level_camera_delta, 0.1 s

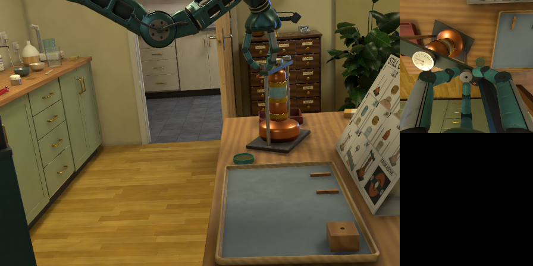R 166 222 1298, 0 100 0, -60 0 -80, 30, tips 0 -24 152, 20 11 152, -20 12 152. Base. Camera 484, -3 30 95, 100 9 0

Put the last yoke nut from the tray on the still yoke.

R501500499500445500505t500498500i502502500m498501500 B500500500
